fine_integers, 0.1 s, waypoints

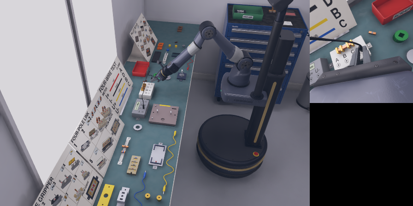R 681 88 86, 69 -17 -71, -23 -97 0, 11. Base. Camera 330 1765 1335, 15 -74 -65, -98 -19 0
68090,8784,8614,27991,-3295,11596,1117,0,0,0

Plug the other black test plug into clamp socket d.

67891,8744,7612,27982,-3290,11603,0,3,1,0
